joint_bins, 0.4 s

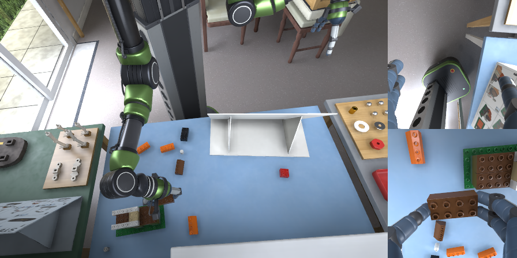R joints 42 1 87 39 -98 78, 400 -418 130, 0 -1 -100, -47 -89 1, 57, tips 0 -36 145, 12 38 147, -12 38 147. L joints 54 -7 120 42 -107 105, 328 441 272, 0 0 -100, 82 -58 0, 126, tips 0 75 145, 12 -74 147, -12 -74 147. Torso joints 774. Base. Camera 634 -374 863, -46 24 -86, 60 79 -10

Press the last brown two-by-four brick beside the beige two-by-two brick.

136 124 136 128 155 168 86 128 128 128 128 128 128 128 128 128 128 128 128 128 128 128 255 128 128 128 128 128 128 128 128 128 128 128 128 128
